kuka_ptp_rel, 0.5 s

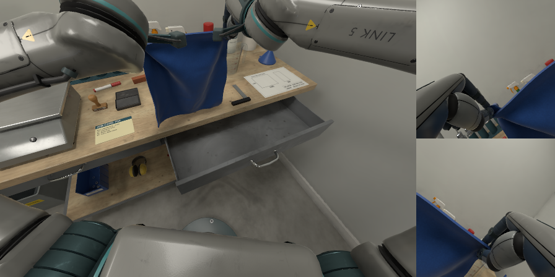R joints 150 31 57 102 55 45 -115, 616 0 458, 61 17 -77, 74 22 63, 0, tips 16 43 122, 22 53 121, 3 50 124, -12 48 120, -28 50 106. L joints 155 57 69 127 -82 -117 121, 493 219 476, 60 30 -74, -67 -33 -67, 0, tips 17 -47 121, 16 -61 122, 7 -33 71, -8 -29 64, -17 -31 56. Torso joints 710. Camera 123 7 609, 58 6 -81, 10 -100 0

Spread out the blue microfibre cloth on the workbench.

R: PTP_REL {A1 0.05, A2 0.03, A3 -0.01, A4 0.12, A5 -0.06, A6 0.05, A7 0.07}
